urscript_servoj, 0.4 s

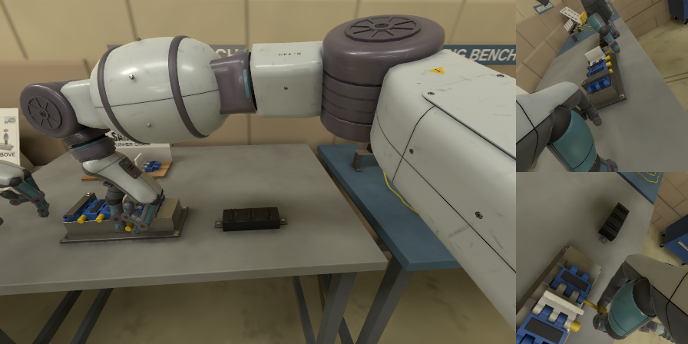R joints 143 -4 -100 82 111 -98 172, 642 263 911, -8 37 -93, -1 -93 -37, 0, tips 21 44 153, 24 74 155, 9 54 85. L joints 139 77 -100 83 126 -77 -69, 700 547 900, 1 1 -100, -32 95 1, 43, tips 21 -14 153, 21 -101 155, 9 -54 93. Torso joints 273. Base. Camera 271 -2 1247, 87 -2 -49, -3 -100 0
servoj([2.5015, -0.0670, -1.7384, 1.4353, 1.9348, -1.7059, 2.9962]) # right
rq_move(255) # right
set_thumb([0.021, 0.044, 0.153]) # right
set_index([0.024, 0.074, 0.155]) # right
set_middle([0.009, 0.054, 0.085]) # right
servoj([2.4221, 1.3491, -1.7440, 1.4556, 2.1976, -1.3442, -1.1962]) # left
rq_move(162) # left
set_thumb([0.021, -0.014, 0.153]) # left
set_index([0.021, -0.101, 0.155]) # left
set_middle([0.009, -0.054, 0.093]) # left
set_torso([0.273])
set_base([0.000, 0.000, 0.0000])

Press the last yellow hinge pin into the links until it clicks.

servoj([2.5016, -0.0676, -1.7386, 1.4344, 1.9350, -1.7065, 2.9957]) # right
rq_move(247) # right
set_thumb([0.021, 0.042, 0.153]) # right
set_index([0.023, 0.076, 0.155]) # right
set_middle([0.009, 0.054, 0.084]) # right
set_thumb([0.021, -0.013, 0.153]) # left
